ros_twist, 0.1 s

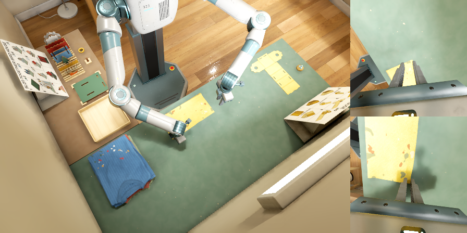R 678 -187 29, -13 -1 -99, 99 7 -14, 12. L 636 153 130, 0 0 -100, 98 -18 0, 28. Base. Camera 1029 -388 1452, -31 18 -94, 48 88 1

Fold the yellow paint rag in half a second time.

right_twist: {linear: {x: -0.023, y: -0.007, z: -0.004}, angular: {x: 0.00, y: -0.15, z: -0.01}}
right_gripper: {position: 0.017}
left_twist: {linear: {x: 0.000, y: 0.000, z: 0.000}, angular: {x: 0.00, y: 0.00, z: 0.00}}
left_gripper: {position: 0.028}
cmd_vel: {linear: {x: 0.000, y: 0.000}, angular: {z: 0.00}}
